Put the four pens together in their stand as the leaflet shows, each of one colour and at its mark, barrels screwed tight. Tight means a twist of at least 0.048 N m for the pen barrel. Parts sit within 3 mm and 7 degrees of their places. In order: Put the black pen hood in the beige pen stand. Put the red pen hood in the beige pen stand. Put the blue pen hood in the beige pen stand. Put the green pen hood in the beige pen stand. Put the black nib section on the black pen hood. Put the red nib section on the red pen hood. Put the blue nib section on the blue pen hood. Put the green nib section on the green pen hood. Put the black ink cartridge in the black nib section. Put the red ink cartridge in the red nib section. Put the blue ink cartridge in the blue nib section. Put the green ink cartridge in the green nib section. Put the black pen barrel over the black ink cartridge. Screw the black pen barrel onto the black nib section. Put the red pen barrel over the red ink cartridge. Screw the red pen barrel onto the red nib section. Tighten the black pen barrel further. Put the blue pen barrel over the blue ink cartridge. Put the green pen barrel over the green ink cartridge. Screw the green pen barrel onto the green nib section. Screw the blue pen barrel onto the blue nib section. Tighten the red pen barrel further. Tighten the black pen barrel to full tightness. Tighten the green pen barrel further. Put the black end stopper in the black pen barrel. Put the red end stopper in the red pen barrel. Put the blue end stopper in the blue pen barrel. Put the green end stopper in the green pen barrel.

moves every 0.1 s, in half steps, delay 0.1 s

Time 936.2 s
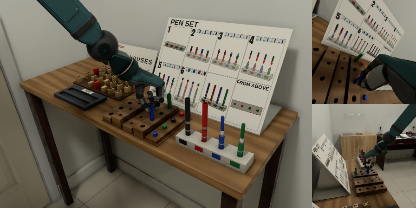C529 R492594419500600500595500532000t515535624i516558625m507544566e412474388

R500476500m500501498
R500474500
R503470501
R500468500
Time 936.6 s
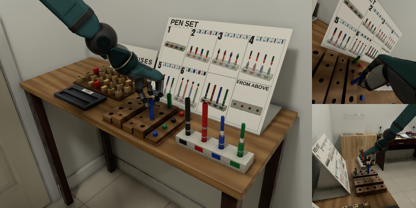C529 R492589419500600500595500532001t515536624i516558625m507545563e410472387

R500468500
R500466500
R500464500
R500456500
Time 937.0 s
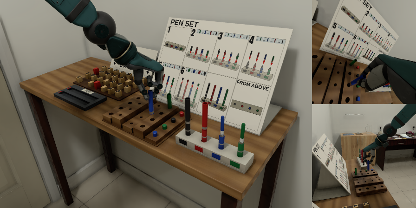C529 R492583419500600500595500532001t515536624i516558625m507545563e406469386

R503446496
R506432495
R514422489500502500500
R523420480500506500500
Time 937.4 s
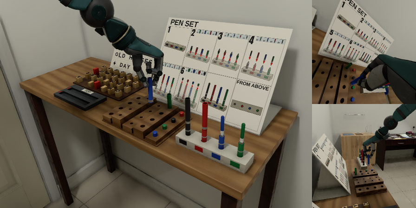C529 R493572419500600500595500532001t515536624i516558625m507545563e400465384

R542434464500510500500
R561462446500514500500
R575486435500516500500
R582500431500516500500
